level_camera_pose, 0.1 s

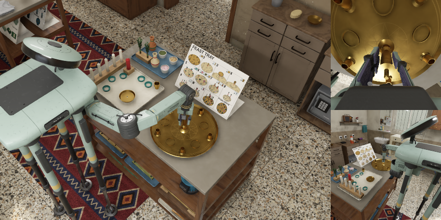R 118 1497 1134, 0 100 1, 98 0 -17, 34. Base. Camera 2377, 0 78 63, 100 -1 0
R529874533500600501598500483034 B500500500

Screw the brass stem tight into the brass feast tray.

R529874533500600501596500528034
